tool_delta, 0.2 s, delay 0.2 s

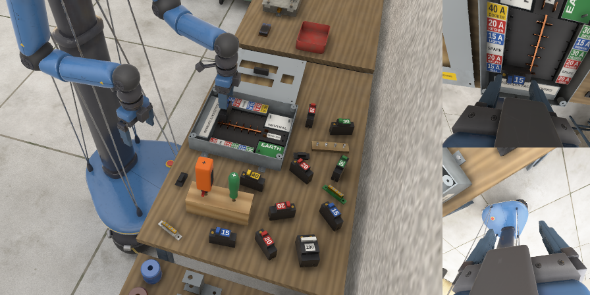R -262 984 868, 0 100 0, -57 0 -82, 94. L 17 999 1032, 0 100 0, -30 0 -95, 60. Base. Camera 1102, 0 78 63, 100 0 0

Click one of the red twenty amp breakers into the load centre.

R500500500 L500499479500500500500
